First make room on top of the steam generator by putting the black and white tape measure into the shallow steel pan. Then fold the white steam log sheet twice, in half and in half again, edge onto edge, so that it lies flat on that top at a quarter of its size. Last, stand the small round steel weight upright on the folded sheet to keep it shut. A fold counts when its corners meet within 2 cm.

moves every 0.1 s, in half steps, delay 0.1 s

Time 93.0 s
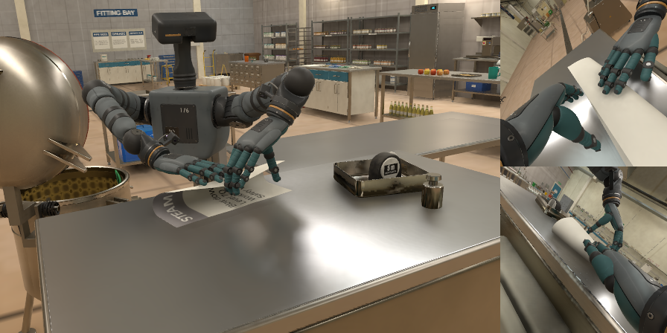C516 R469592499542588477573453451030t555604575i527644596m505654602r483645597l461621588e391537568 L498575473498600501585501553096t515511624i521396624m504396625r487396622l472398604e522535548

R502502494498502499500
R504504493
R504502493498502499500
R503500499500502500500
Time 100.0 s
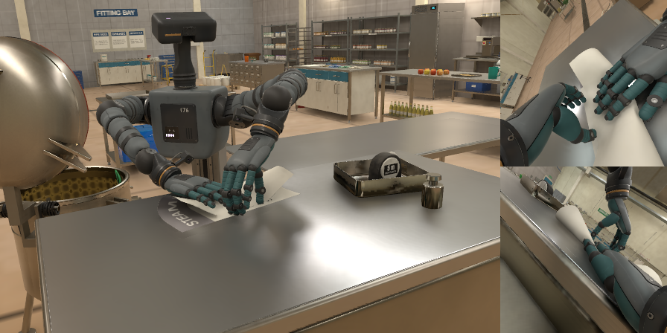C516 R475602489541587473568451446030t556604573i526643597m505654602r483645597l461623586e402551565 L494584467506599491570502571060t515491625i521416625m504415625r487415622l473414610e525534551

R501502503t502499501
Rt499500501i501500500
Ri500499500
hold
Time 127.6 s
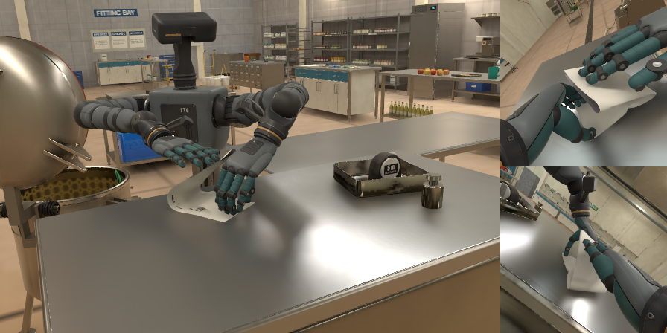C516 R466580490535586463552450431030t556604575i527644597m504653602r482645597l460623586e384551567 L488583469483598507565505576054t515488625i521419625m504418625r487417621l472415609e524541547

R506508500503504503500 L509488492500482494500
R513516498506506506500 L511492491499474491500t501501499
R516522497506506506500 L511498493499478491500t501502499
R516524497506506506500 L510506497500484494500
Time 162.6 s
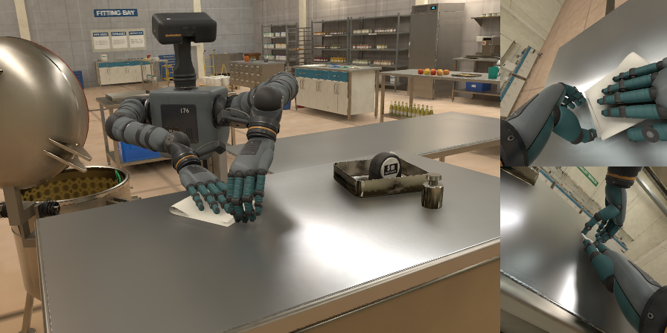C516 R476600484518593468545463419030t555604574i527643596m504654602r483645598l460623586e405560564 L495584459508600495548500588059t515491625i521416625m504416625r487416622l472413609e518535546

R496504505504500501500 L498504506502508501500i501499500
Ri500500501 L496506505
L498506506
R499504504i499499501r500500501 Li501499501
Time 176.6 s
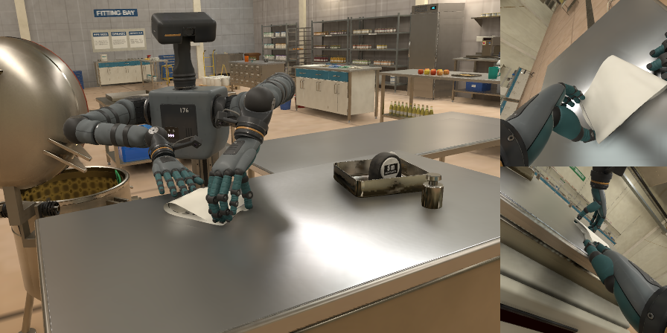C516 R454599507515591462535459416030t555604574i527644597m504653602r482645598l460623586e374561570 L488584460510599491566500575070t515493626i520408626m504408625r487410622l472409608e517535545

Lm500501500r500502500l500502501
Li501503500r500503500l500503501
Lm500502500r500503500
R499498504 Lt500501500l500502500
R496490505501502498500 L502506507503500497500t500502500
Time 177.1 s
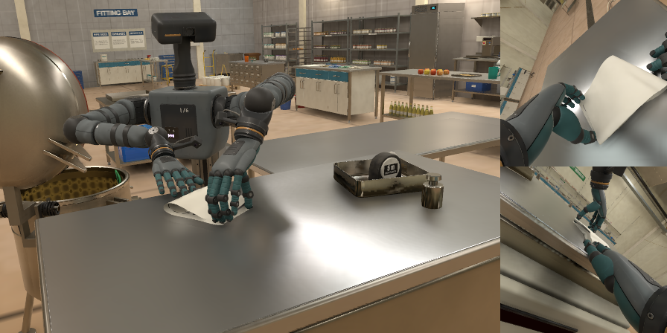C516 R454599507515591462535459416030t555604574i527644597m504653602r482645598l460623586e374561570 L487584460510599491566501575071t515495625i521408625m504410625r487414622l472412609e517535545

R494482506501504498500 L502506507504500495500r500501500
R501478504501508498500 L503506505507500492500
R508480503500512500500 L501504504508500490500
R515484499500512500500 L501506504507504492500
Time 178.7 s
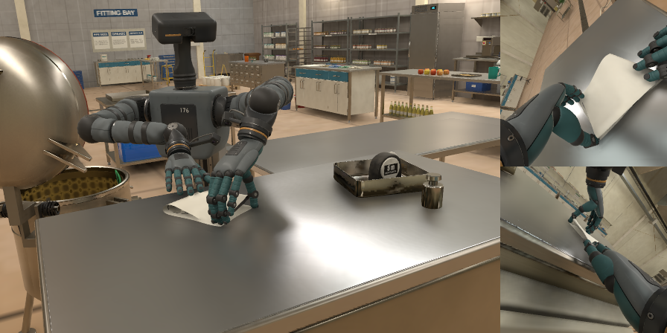C516 R461598505510591461521459411030t555604574i527644597m504654602r482645598l460623586e386561566 L489584459510599490572500570083t515502624i521403625m504404625r487404622l472404606e515538544

hold
Li501502501
hold
Rm500500501
R499500502499502502500 L499506508502500501500i501502500
R497498501 L499504510503500503500i501503500
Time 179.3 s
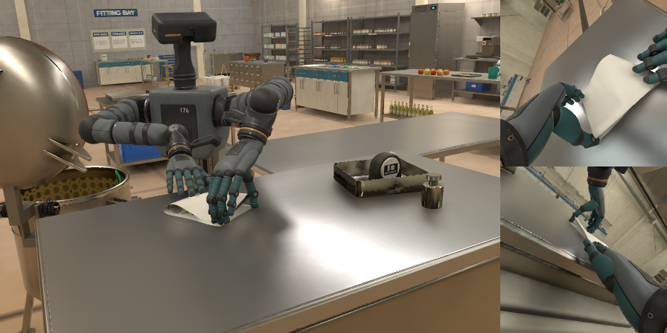C516 R461598504509591460521459411030t555604574i527644597m504654601r482645598l460623586e386561566 L489584459509599490571501570083t515502624i521403625m504404625r487404622l472404606e515538544

R499498502m500500499 L499502508504500508500
Rm500501498 L499500508505500510500
R501498503 L499500508506500508500
Rm500502497 L500500506504500506500i500499500
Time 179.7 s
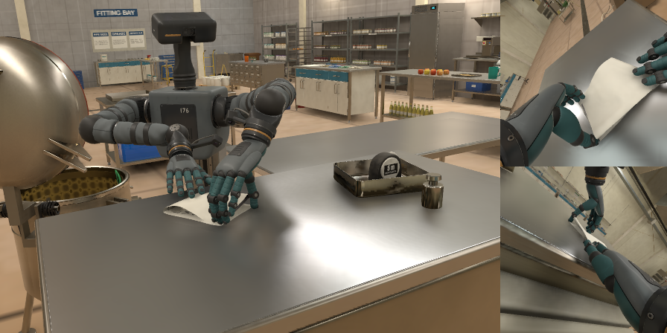C516 R462598504509591460521459411029t555604574i527644597m504653603r482645598l460623586e387561566 L489584459503600493571503570082t514502624i522406625m504404625r487404622l472404606e515539543

R501500503m500502497 Lt502500501
R501500503
R501500503
Rm501503494 Lt502501500
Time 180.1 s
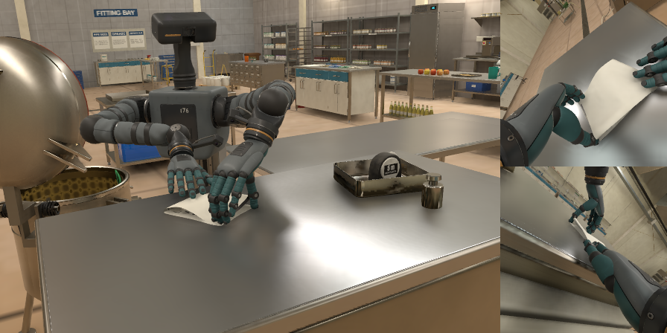C516 R462598504509591460521459411029t555604574i527644597m504652604r482645598l460623586e387561565 L489584459501600494571503570082t514502625i521405625m504404625r487404622l472404606e515540543

Rm501503493
Rm501505492 Lt502501500
Rm500502496 Lt502501500
Rm500499502
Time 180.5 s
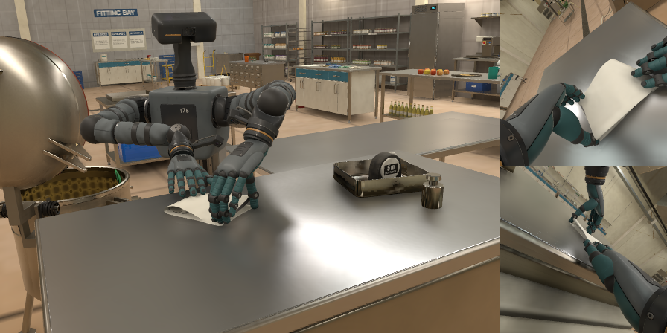C516 R462598504509591460521459411031t555604574i527644597m505656597r482645598l460623586e388561565 L489584459502600494571503570082t515502625i521405625m504404625r487404622l472404606e515540543

Lt502502500i500498500m500499500r500498500l500499500
R499498504m499497504 L496500507497502501500t502505500i500496500m500496500r500496500l500497499
R501498504500502500500 L494498504495502503500t502506499l500497499
R501498504500504500500 L496498505495502503500m500498500
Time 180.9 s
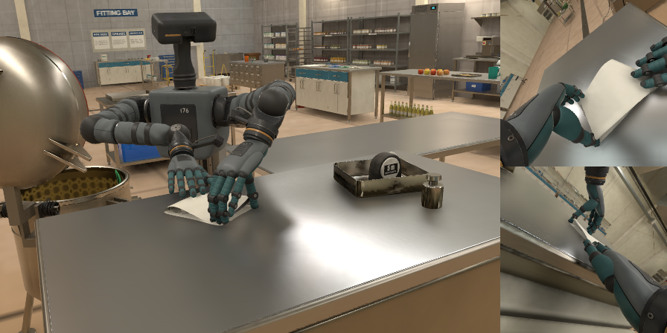C516 R462598504509591460520459411030t555604574i527644597m504653601r482645598l460623586e388561565 L488584459501600493572504569090t516506625i522401625m504401625r487401622l472401605e515540543

R503498505500504500500 L496498505495504503500
R501498504500504500500 L494498504
R501498504 L494498504498502499500
R499500504500502500500 Lt500499500
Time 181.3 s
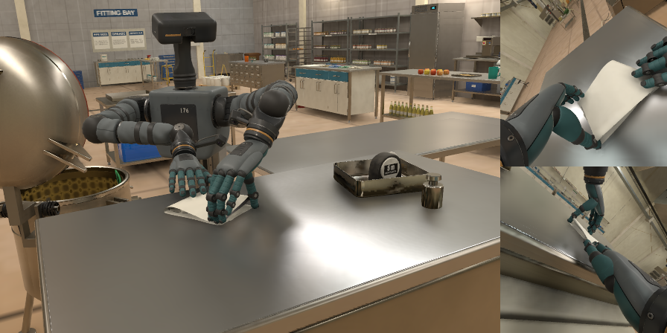C516 R463598504508591460518460410030t555604574i527644597m504653602r482645598l460623586e389561565 L488583459500600491573506568093t517509624i522401625m504401625r487400622l472401605e516540543

hold
R499500504 Lt499498501
Lt499498501
hold
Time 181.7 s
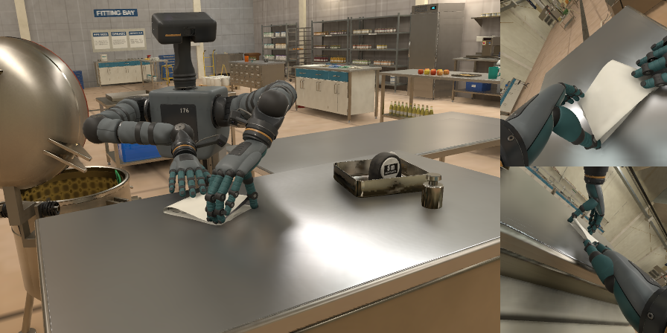C516 R463598504507591460517460410030t555604574i527644597m504653602r482645598l460623586e390561565 L488583459500600491573506568092t516508624i522401625m504401625r487400622l472401605e516540543

Lt499497500
Lt499500500i499498500m500498500r500498500l500498499
L498500506500500500500
Lt499502500m500498500r500498500
L496500505503500499500
L497500503
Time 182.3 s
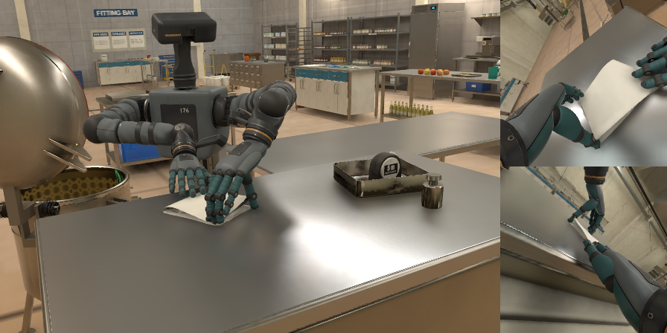C516 R463598504507591460518460410030t555604574i527644597m504653602r482645598l460623586e390561565 L488584459500600492573505568094t515508624i521398625m504399625r487398622l472399604e515540543

L497502503501500496500e476500490
L496502505504500495500e469498492
L496502507504500495500e468500487
L497504508504500495500e467502487
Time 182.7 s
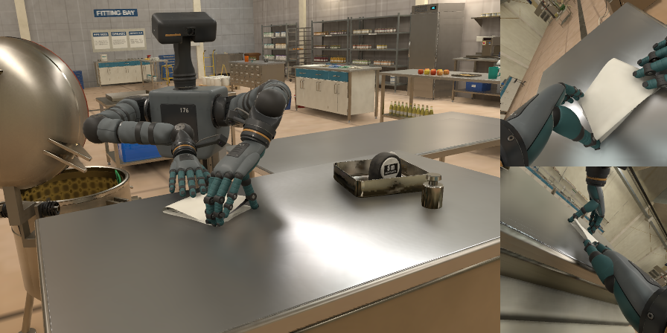C516 R463598504507592460518460410030t555604574i527644597m504653602r482645598l460623586e390561565 L487584458503600494574501568094t514508624i521398625m504399625r487398622l472399604e510539541

L498504506504500493500t501500500e465506490
Le469508485
L498506506503500497500i501500500
hold
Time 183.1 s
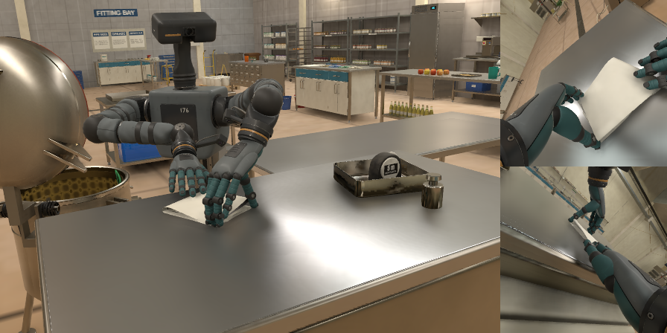C516 R463598504507591460518460410030t555604574i527644597m504653602r482645598l460623586e390561565 L487584458506600496574499568094t515508624i521398625m504399625r487398622l472399604e505539540

L499506508
Lm499499500
hold
hold
R499504502498500499500
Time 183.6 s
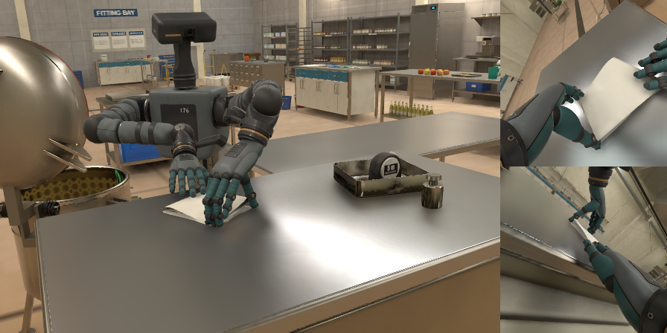C516 R463598504507591460518460410030t555604574i527644597m504653602r482645598l460623586e390561565 L487584458506600496574499568094t515508624i521398625m504399625r487398622l472399604e505539540

R499510502
R499512502496500499500 Lm499499501
R499512502
R497512501m501500501 Li500501501
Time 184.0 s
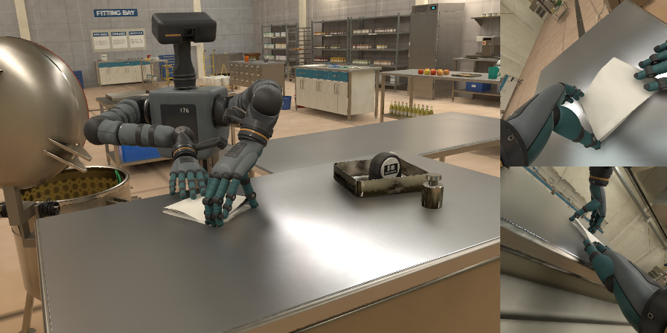C516 R463600504508591458517458411030t555604574i527644596m504654601r482645598l460623586e390562565 L487584458506600496574499568094t515508624i521398625m504399625r487398622l472399604e505539540

R497512501498502499500
hold
Ri499498502m500497504 Li499501500m499499500
R499504504503500499500
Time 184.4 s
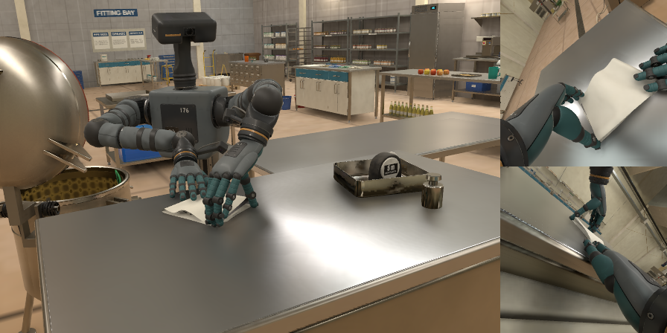C516 R463601504508590457516456412032t555604574i527645595m505656599r482645598l460623586e390564565 L487584458506600496574499568094t515508624i521399626m504398626r487398622l472399604e505539540

Rm499497503
Ri499498503 Lm500499500
Rm499497503
Ri499497503m499495505
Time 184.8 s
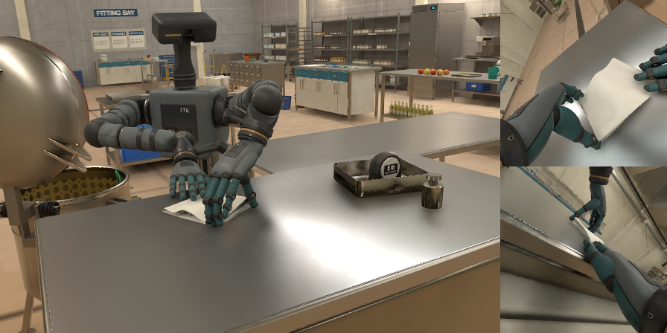C516 R463601504509590457516456412031t555604574i527645595m505655600r482645597l460623586e390564565 L487584458506600496574499568094t515508624i521399625m503398625r487398622l472399604e505539540

hold
Ri500497503 L499504508499500496500
Ri500497503 L503492505496500492500i501500500
Rm500496505 L505480504492500493500
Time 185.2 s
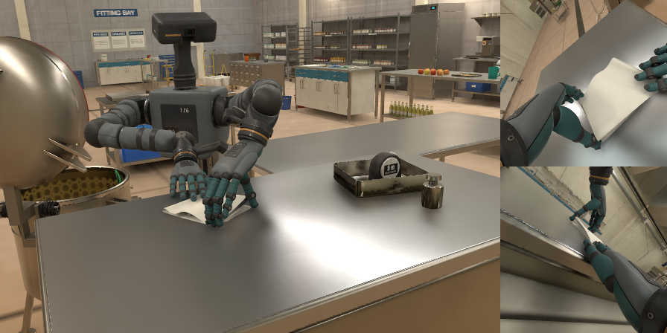C516 R464601504509590457516456412030t555604574i526644596m504654601r482645597l460623586e390564565 L487584458507600495574498567094t515508624i521399625m504398625r487398622l472399604e506537540

Ri500497504 L509468503486500497500e526486515
L513464504483500501500i500499500m500501500e539490517
Rm499496505 L516464503482502502500e535498514
L511470504484502503500e527500509
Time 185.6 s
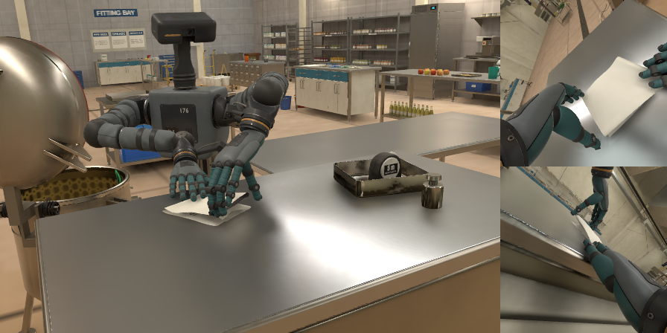C516 R464601504509590456516455412030t555604574i526644597m504654602r482645598l460623586e390564565 L490577457509598485574504567095t515508624i521398625m504398625r487398622l472399604e514534545

Ri500497503 L505484504e511504506
hold
hold
Rm499495504
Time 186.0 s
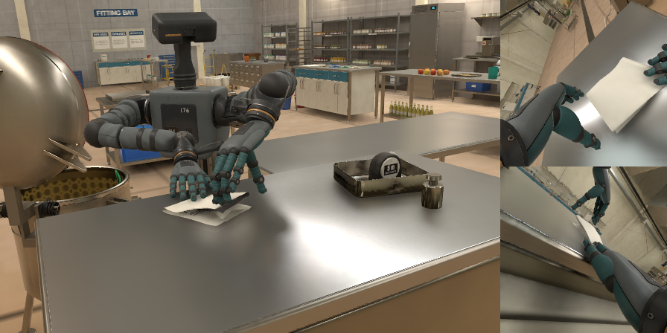C516 R464601504509590456516455412030t555604574i526643597m504654602r482645598l460623586e390564565 L492574456507598479574508567095t515508624i521398625m504398625r487398622l472399604e516534546

hold
Ri501497503
hold
hold
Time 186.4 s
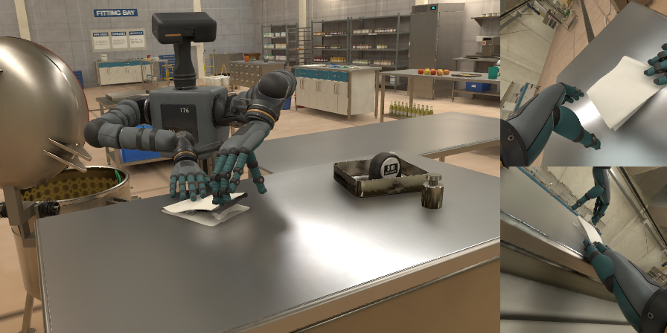C516 R464601504509589456516455412029t555604574i527643597m504653602r482645598l460623586e390564565 L491574456507598480574508566095t515508624i521398625m504398625r487398622l472399604e516534546

Rm500496505
L502498507t500497500i500503500m500503500r500502500l500502501
L520496509497496497500t500491500i500508500m500508500r500508500l500506503
Rm499496505 L543492510496492492500t500488500i500511500m500512500r500512500l501509504
L568490512494488487500t500497501i500501500m500501500r500506500l500504502
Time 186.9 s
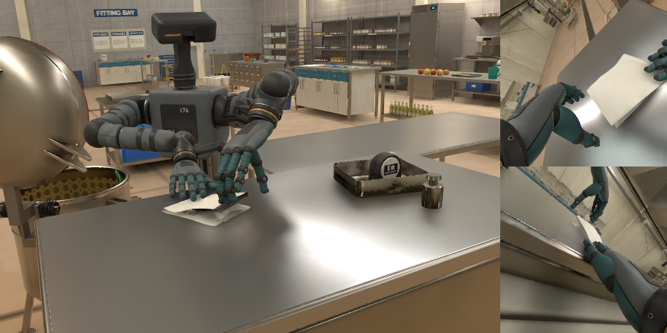C516 R463601504509589456516455412029t555604574i527643597m505653602r482645598l460623586e390564565 L497573457511597478572507569078t515500625i521406626m504406625r487406622l472404607e519533548

L584488514492484485500t500489501i500505501m500503500r500504500l500504502
Rm499496504 L592486514491482482500t500498500i500503500m500503500r500502500l500502501
L595486513492482480500t500495500i500503500m500503500
L594486515492484480500t500490500i500505500m500504500
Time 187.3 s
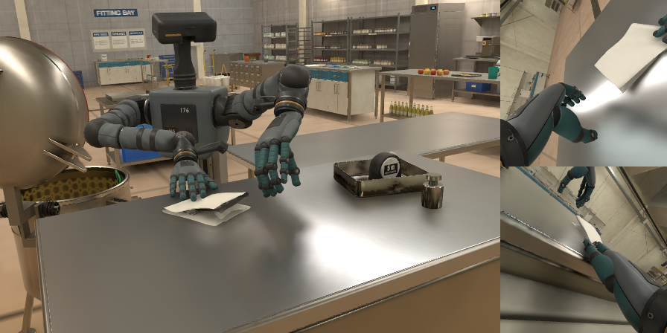C516 R464601504509589456516455412029t555604574i527643597m504653602r482645598l460623586e390564565 L517571459526593475564503577069t515494625i521410626m504409625r487410622l472408608e527531554

L596486516491482482500t500503499i500499499m500501500
L597486514491482482500t500501500i500500499m500502500
L597488514492482480500t500507499m501500500
Ri501498503m499497504 L597488514490482480500
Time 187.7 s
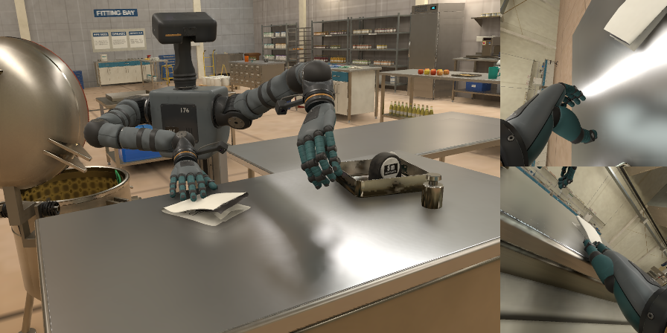C516 R464601504509589456516455412029t555604574i527643597m504653602r482645598l460623586e389564565 L540568461542587474553500585068t515494625i521411625m504411625r487410622l472408608e533531559

L595486513490482480500
L595486513492482480500
L595486513492482480500m499500500
L588488513491484482500
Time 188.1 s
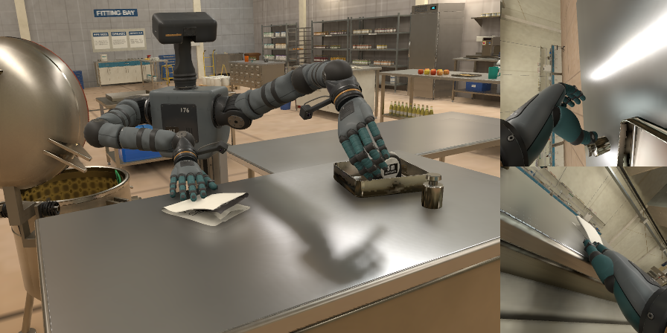C516 R464601504509589456516455412030t555604574i527644597m504654602r482645598l460623586e389564565 L562565463557578475541499591070t515496624i521411625m504411625r487410622l472408608e536532562

L580490512492486485500
Rm499496504 L562492510494488487500
L539492509495492490500
L516496508
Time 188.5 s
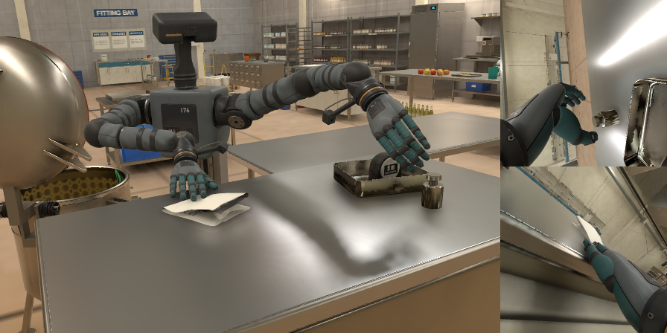C516 R464601504509589456516455412030t555604574i527644597m504653602r482645598l460623586e389564565 L577563465566571477532500595070t515496624i521411625m504411625r487410622l472409608e536534561

hold
hold
hold
hold
L503514503
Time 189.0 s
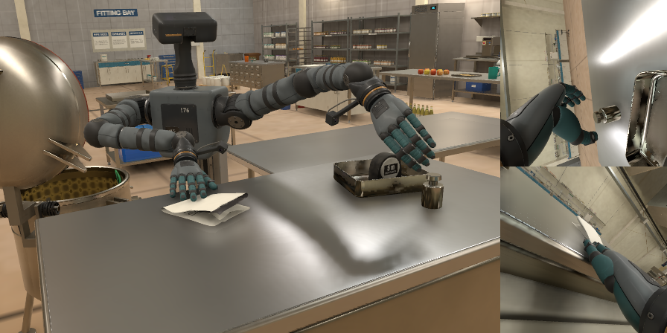C516 R464601504509589456516455412030t555604574i527644597m504653602r482645598l460623586e389564565 L578563465567571477532500595070t515496624i521411625m504411625r487410622l472409608e536534561

L508528501
Rm500496504 L512538502
L512540502
L513542500
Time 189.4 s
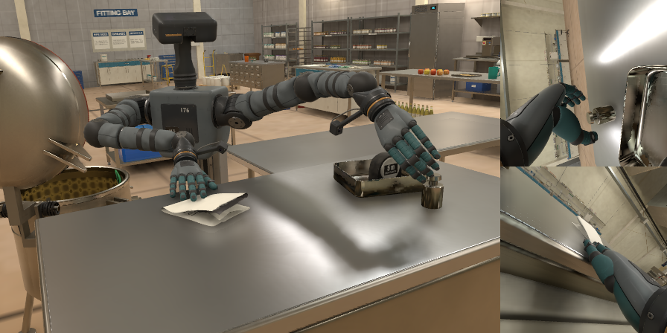C516 R464601504509589456516455412030t555604574i527644597m504653602r482645598l460623586e389564565 L582572463567571477532500595070t515496624i521411625m504411625r487410622l472409608e537538560

Ri500497502 L511540499
L509532503
L507524504
L501512504
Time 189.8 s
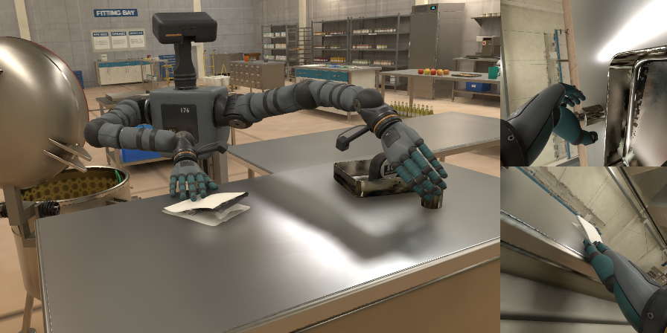C516 R464601504509589456516455412029t555604574i527643596m505653602r482645598l460623586e389564565 L584579463567571477532500595070t515496624i521411625m504411625r487410622l472409608e536542557

hold
hold
Ri500498503 Lt500497500i500504500m500503500r500503500l500503501
Lt500492500i500510500m500508500r500508500l500508501
Lt500488500i500513500m500512500r500512500l500512501
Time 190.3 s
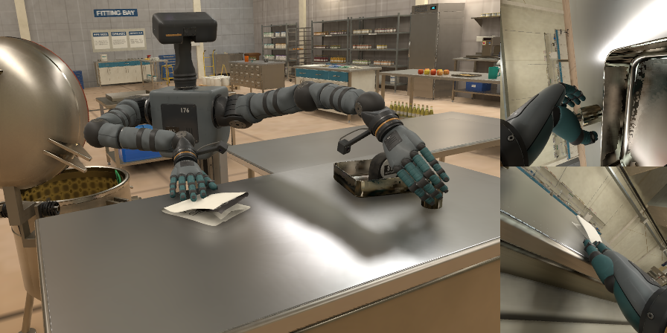C516 R464601504509590456516455412030t555604574i527643596m504653602r482645598l460623586e389564565 L585579462567571477532500595063t515493624i521415625m504414625r487413622l472412610e536543557

Lt500489500i500513500m500512500r500512500l500511500
Lt500490500i500512500m500512500r500512500l500509499
Lt500490500i500512500m500512500r500512500l500510499
Ri500497503 Lt500491500i500511500m500513500r500512500l500511500
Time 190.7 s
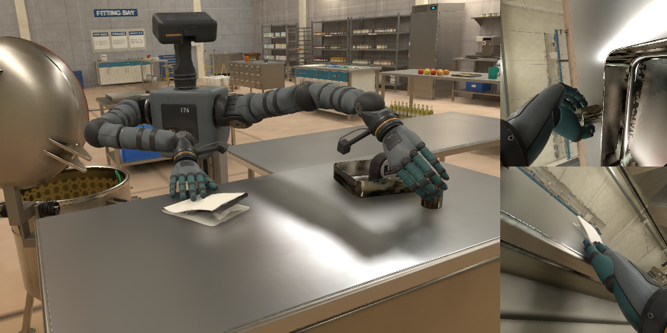C516 R464601504509590456516455412030t555604574i527643597m504653602r482645598l460623586e389564565 L584579462567571477532500595035t515481625i521430625m504430626r487429622l472427609e536543557

Lt500496499i500502499m500501499r500505500l500506500
Lt501481495i499508497m501502497
L497500509t503467489i499515495m501505496
Lt503464487i499518494m501508497
